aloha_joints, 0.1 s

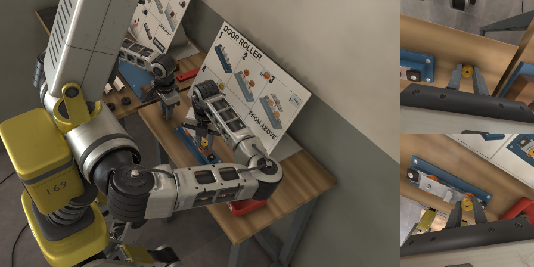R joints 75 19 -83 105 -103 95 47, 375 -16 62, 1 0 -100, 61 -79 0, 24. L joints 64 54 -80 119 72 -88 63, 365 201 14, 0 0 -100, 2 100 0, 24. Torso joints 346. Base. Camera -83 -646 970, 38 55 -74, 83 -56 1
[1.123, 0.943, -1.395, 2.082, 1.254, -1.534, 1.101, 0.22, 1.314, 0.335, -1.457, 1.840, -1.804, 1.656, 0.822, 0.22, 0.346, 0.000, 0.000, 0.000]

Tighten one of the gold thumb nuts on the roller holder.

[1.123, 0.943, -1.395, 2.082, 1.254, -1.534, 1.102, 0.17, 1.311, 0.334, -1.455, 1.840, -1.806, 1.658, 0.856, 0.00, 0.346, 0.000, 0.000, 0.000]
